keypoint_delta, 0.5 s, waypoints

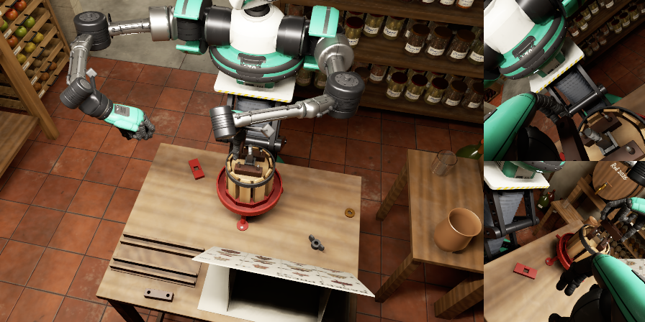R -301 874 732, 0 100 1, 99 0 14, 31, tips 15 24 125, 24 70 126, 7 70 125, -10 40 66, -21 39 60. L -6 855 692, 0 100 1, -20 1 -98, 76, tips 15 2 126, 24 -89 125, 6 -89 125, -10 -42 56, -22 -42 51. Base. Camera 1146, 0 81 59, 100 0 0

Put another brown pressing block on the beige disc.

R502499500494500499503501501t500499500i500500500m500500500r500500499l500500500 L503523496503499512498501484t500485501i499508500m500508500r500500500l501501501 B500500500
